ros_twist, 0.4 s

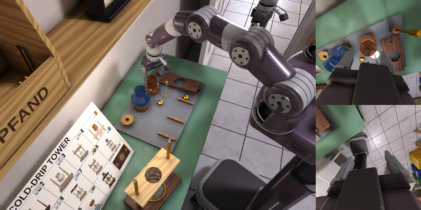R 336 -242 277, 0 0 -100, 0 -100 0, 94. L 606 150 124, 11 -3 -99, -25 -97 0, 76. Base. Camera 35 754 959, 41 -46 -79, -74 -67 1

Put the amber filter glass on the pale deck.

right_twist: {linear: {x: 0.000, y: 0.000, z: 0.000}, angular: {x: 0.00, y: 0.00, z: 0.00}}
right_gripper: {position: 0.094}
left_twist: {linear: {x: 0.001, y: -0.002, z: -0.012}, angular: {x: 0.00, y: 0.00, z: 0.00}}
left_gripper: {position: 0.076}
cmd_vel: {linear: {x: 0.000, y: 0.000}, angular: {z: 0.000}}
